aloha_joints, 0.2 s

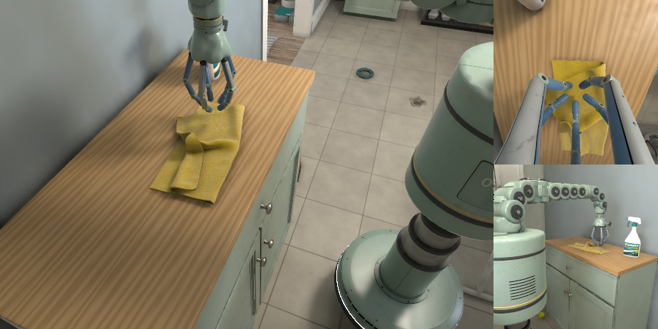R joints 68 28 11 0 -1 30 -131, 101 -650 966, 1 -5 -100, 75 66 -3, 30, tips 0 -21 191, 20 -7 192, 13 17 191, -13 17 191, -20 -7 191. Torso joints 233. Camera 703 -298 1484, -62 -27 -74, -38 93 -3
[1.181, 0.496, 0.190, -0.001, -0.025, 0.532, -2.278, 0.17, 0.000, -0.021, 0.191, 0.020, -0.007, 0.192, 0.013, 0.017, 0.191, -0.013, 0.017, 0.191, -0.020, -0.007, 0.191, 0.233]

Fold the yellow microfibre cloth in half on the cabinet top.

[1.180, 0.490, 0.202, 0.024, -0.038, 0.521, -2.298, 0.17, 0.000, -0.022, 0.191, 0.020, -0.006, 0.192, 0.012, 0.018, 0.191, -0.013, 0.017, 0.191, -0.020, -0.007, 0.191, 0.233]
